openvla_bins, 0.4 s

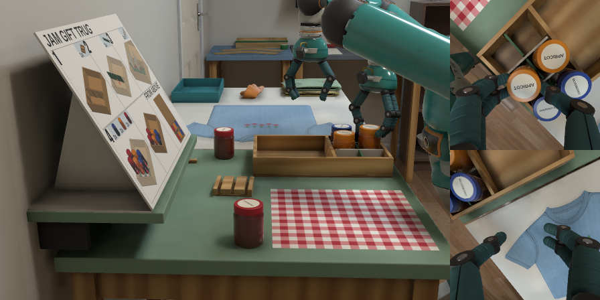R 219 -146 1461, 1 95 30, -90 -12 41, 57, tips 0 -38 145, 12 37 147, -12 37 147. L 341 -49 1309, -11 98 16, -66 -19 73, 39, tips 0 28 145, 12 -30 147, -12 -27 146. Base. Camera 427, -1 -96 -29

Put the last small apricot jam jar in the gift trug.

128 128 128 128 128 128 117 128 128 128 128 128 128 128 128 128 128 136 131 128 128 128 50 128 128 128 128 128 128 128 128 128 128 128 128
